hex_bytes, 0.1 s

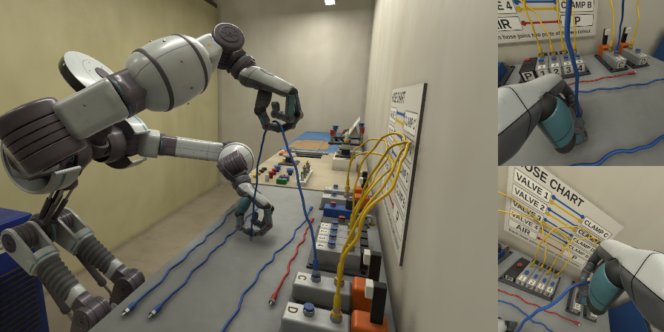R 81 87 765, 12 99 -5, 91 -13 -40, 0, tips 23 50 134, 28 64 136, 9 56 78. L 14 416 867, -18 87 -46, -94 -2 33, 0, tips 24 -43 133, 27 -70 136, 9 -55 79. Base. Camera 433, 0 22 98, 100 -1 0

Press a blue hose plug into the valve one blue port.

800800800800800800FFF800800800800800800800800800800800800800800800FFF800800800800800800800800800800800800
